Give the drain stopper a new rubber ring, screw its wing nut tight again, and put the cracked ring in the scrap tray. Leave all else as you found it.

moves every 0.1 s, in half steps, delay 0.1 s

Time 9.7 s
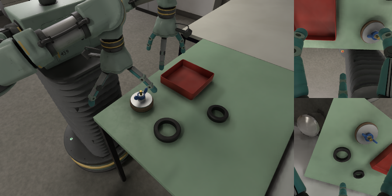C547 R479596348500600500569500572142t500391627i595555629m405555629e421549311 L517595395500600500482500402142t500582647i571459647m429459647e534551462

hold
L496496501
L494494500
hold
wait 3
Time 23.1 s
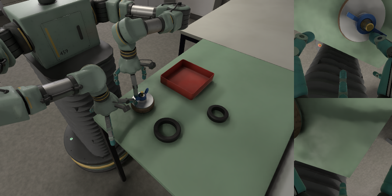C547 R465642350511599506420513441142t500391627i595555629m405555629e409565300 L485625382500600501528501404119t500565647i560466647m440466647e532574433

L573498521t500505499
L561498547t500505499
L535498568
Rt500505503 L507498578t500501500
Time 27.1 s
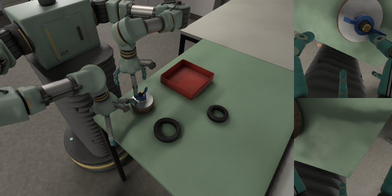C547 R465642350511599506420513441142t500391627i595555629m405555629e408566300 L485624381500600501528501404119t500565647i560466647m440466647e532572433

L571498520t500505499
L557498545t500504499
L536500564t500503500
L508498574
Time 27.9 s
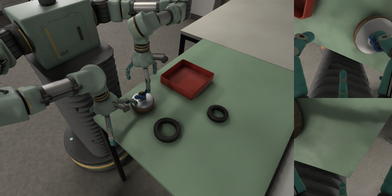C547 R465642350511599506420513441142t500390627i595555629m405555629e408566300 L491624395500600500528500404125t500573646i560466647m440466647e536572448

L427496485t500494501e488516427
L440496458t500494500e481512414
Rt500509506 L459498439t500496500
L487500429
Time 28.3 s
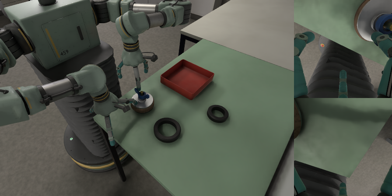C547 R465642350511599506420512441142t500390627i595555629m405555629e409565300 L482624391500600500528500404119t500565647i560466647m440466647e533574437

L515500427t500502500
L540498439
L559498458t500504500
L562498484
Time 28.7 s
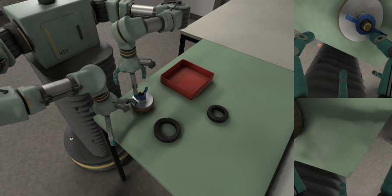C547 R465642349511599506420513441142t500391627i595555629m405555629e409565300 L484624382500600501528500404120t500567647i560466647m440466647e532572433

L554498500
L538500499
L521502488
L510508468
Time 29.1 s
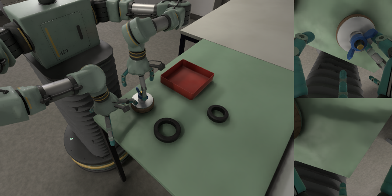C547 R465642350511599506420513441142t500391627i595555629m405555629e408565300 L492624380500600500528500404121t500568647i560466647m440466647e533572437

Rt500509506 L505510451
L503512451
L503510457
Rt500510507 L502506473
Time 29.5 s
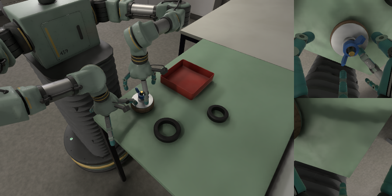C547 R465642349511599506420513441142t500391627i595555629m405555629e409565300 L493626374500600500528500404122t500568647i560466647m440466647e531572432

hold
hold
hold
hold
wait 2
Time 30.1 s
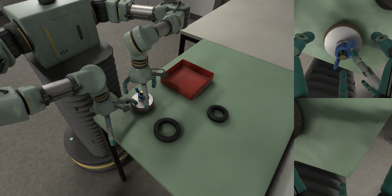C547 R465642349511599506420513441142t500391627i595555629m405555629e409565300 L494626371500600500528500404121t500568647i560466647m440466647e531572430

L500498500
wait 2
Lt500491500i493504500m507504500
L500500500t500488500i489506500m510506500
Lm510506500
Lt500494500i490506500m510506500
Lt500497500i489506500m510506500
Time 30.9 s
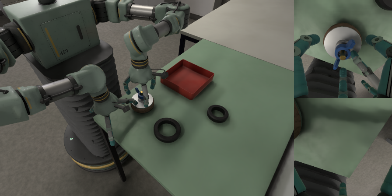C547 R465642349511599506420513441142t500391627i595555629m405555629e409565300 L494626371500600500528500404095t500556647i548473647m452473647e531572430

Lt500497500i489506500m511506500
Lt500494500i490506500m511506500
Lt500492500i490506500m511506500
Lt500491500i490506500m511506500
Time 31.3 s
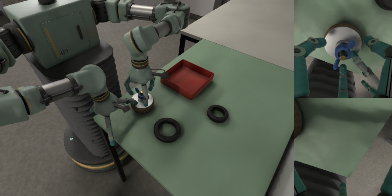C547 R465642349511599506420513441142t500391627i595555629m405555629e409565300 L494627371500600500528500404071t500549647i535480647m465480647e531572430

Lt500489500i489506500m511506500
Lt500488500i489506500m511506500
Lt500488500i489506500m511506500
Rt500511508 Lt500487500i495503500m505503500
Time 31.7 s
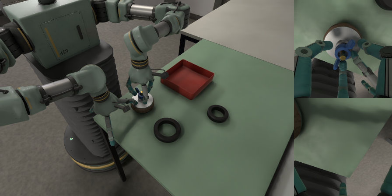C547 R465642349511599506420513441142t500391627i595555629m405555629e409565300 L494627371500600500528500404043t500535647i523487647m477487647e531572430

Lt500487500i495503500m505503500
Lt500498499i497502499m504502499
Lt500493496i487508494m514508493
Lt500487493i478513487m524514486
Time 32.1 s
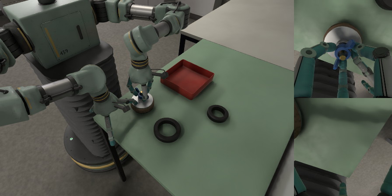C547 R465642349511599506420513441142t500390627i595555629m405555629e409565300 L493627371500600500528500404034t500528646i520489646m479488647e531572430

Lt500482491i474515483m528516482
Lt500483491i471515480m531517479
L501498498
L500500500i471513481
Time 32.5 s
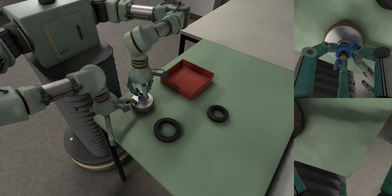C547 R465642349511599506420513441142t500390627i595555629m405555629e409565300 L493627371500600500528500404027t500523643i519492644m480490645e531573430

Lt500484493
Rt500512508 L499502502
Li471512482
hold
hold
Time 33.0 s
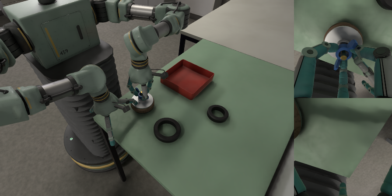C547 R465642349511599506420513441142t500391627i595555629m405555629e408565300 L493627371500600500528500404027t500523643i518492644m480490645e531573430

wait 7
Li471511482m531515479
hold
hold
L497496501
Rt500512509 L497490501t500486494i473509485m528515482
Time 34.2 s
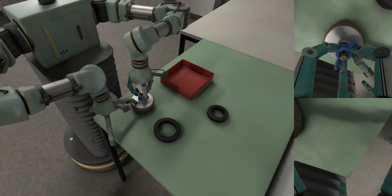C547 R465642349511599506420513441142t500391627i595555629m405555629e409565300 L493627372500600500528500404027t500523644i518492644m481490645e531573431

R491522501490500518500 L497478501t500491497i479505490m522511488
R491520501493500515500 L500462500m522511487
R492514504494500511500 L500450500
R494506505498500506500 L500444500t500490495i480506490
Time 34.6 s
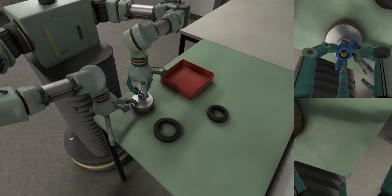C547 R465642350512599507420514442142t500391627i595555629m405555629e408566300 L493622371500600500528500404028t500524644i518491645m480490645e531570430

R494496505499500504500t500513509 L500448500
R492484504502500501500 L499456502
R491472501 L499468502
R488460498
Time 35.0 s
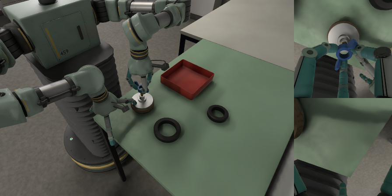C547 R465640350513599509420516442142t500399633i595555629m405555629e406566299 L494616371500600500528500404028t500524644i518491645m480490645e531565430

R490458497t500503502 L497490501
R492460498t500494496
R494470498t500490493
Rt500490493
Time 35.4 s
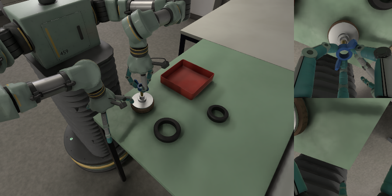C547 R464635349512599509420515442142t500397632i595555629m405555629e405562299 L494615371500600500528500404028t500524644i518491645m480490645e531564430

hold
R497494501
Rt500499499
hold
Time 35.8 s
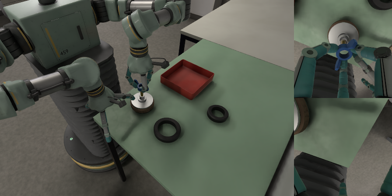C547 R463634349512599509420514442142t500391627i595555629m405555629e405561299 L494615371500600500528500404028t500524644i518491645m480490645e531564430

hold
R499488502t500508507i492496505m508496505 L513500498
R499474502t500512510i488494508m512494508 L534502492
R501450503t500511509 L569504482
R503430505t500513509i490494507m510494507 L600506471
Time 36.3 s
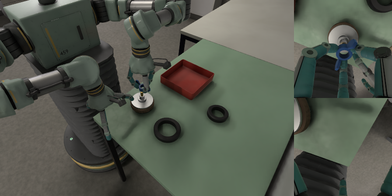C547 R463630349512599509420514442142t500402637i585549636m415549636e404559299 L499616370500600500528500404028t500524644i518491645m480490645e531564431

R517422514499500502500t500512508i490494508m510494508 L624504466
R533426527497500503500t500511507i490494508m510494508 L640502463
R559442546496500507500t500510506i491494507m509494507 L646502462t500489496i479508489m525511486
R581460561493500508500t500508504i490494505m510494505 L649506461t500486494i477510487m528513483
